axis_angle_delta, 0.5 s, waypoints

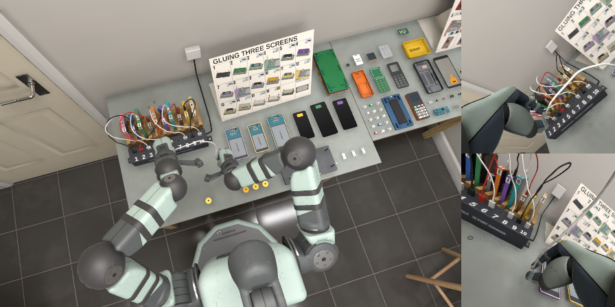R 463 -26 92, 6 23 -97, 96 -27 0, 2, tips 13 29 104, 13 49 105, 6 38 53, -8 36 47. L 487 131 297, 4 3 -100, -99 -10 -4, 4, tips 12 -28 104, 13 -51 105, 6 -38 52, -8 -36 47. Base. Camera 183 36 1253, 25 -10 -96, -28 -96 2

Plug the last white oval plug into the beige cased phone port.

right position: 14.0 -2.4 10.6; rotation: 0.62 -0.09 0.78 18.2; gripper: 0.0; thumb: 0.1 1.0 -0.3; index: 0.1 -0.8 -0.2; middle: 0.0 0.0 0.0; ring: 0.0 0.0 0.0
left position: 3.5 -2.5 -6.9; rotation: -0.72 -0.27 0.65 30.2; gripper: 0.0; thumb: 0.2 -1.0 -0.3; index: 0.1 1.0 -0.3; middle: 0.0 0.0 0.0; ring: 0.0 0.0 0.0
base: 0.0 0.0 0.0
